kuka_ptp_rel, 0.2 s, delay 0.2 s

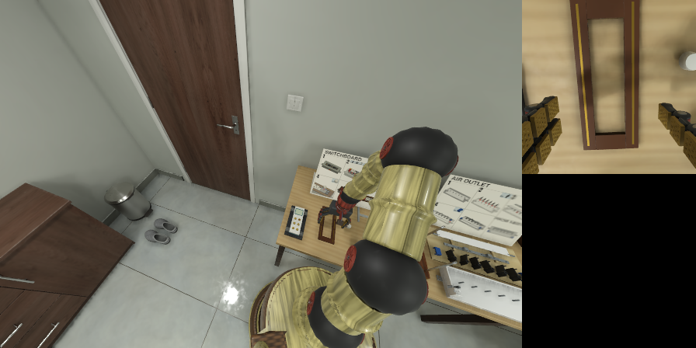R joints 33 16 36 109 -2 19 -6, 402 -241 850, -1 -1 -100, -43 -90 1, 108. Torso joints 255. Base. Camera 53 180 1742, 63 -7 -77, -12 -99 0

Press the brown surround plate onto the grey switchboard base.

PTP_REL {A1 -0.01, A2 0.12, A3 0.00, A4 -0.11, A5 0.00, A6 -0.01, A7 0.01}
